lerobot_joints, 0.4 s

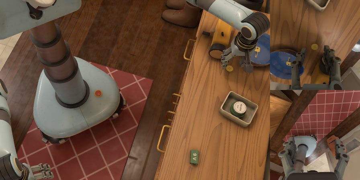R joints 30 0 87 0 -116 0, 512 -241 822, -2 0 -100, 0 -100 0, 104. L joints 28 47 75 -137 104 -41, 463 573 867, 0 0 -100, -49 -87 -1, 53. Torso joints 432. Camera 787 -3 1847, -37 19 -91, 46 89 0
{"right_j1.pos": 29.8, "right_j2.pos": 0.0, "right_j3.pos": 86.9, "right_j4.pos": 0.1, "right_j5.pos": -115.5, "right_j6.pos": 0.0, "right_grip.pos": 100, "left_j1.pos": 27.5, "left_j2.pos": 46.6, "left_j3.pos": 74.9, "left_j4.pos": -137.4, "left_j5.pos": 104.0, "left_j6.pos": -40.9, "left_grip.pos": 51, "t1.pos": 432.3}

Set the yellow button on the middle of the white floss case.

{"right_j1.pos": 29.8, "right_j2.pos": 0.0, "right_j3.pos": 86.9, "right_j4.pos": 0.1, "right_j5.pos": -115.5, "right_j6.pos": 0.0, "right_grip.pos": 100, "left_j1.pos": 26.2, "left_j2.pos": 44.9, "left_j3.pos": 71.0, "left_j4.pos": -138.6, "left_j5.pos": 99.9, "left_j6.pos": -43.0, "left_grip.pos": 51, "t1.pos": 432.3}
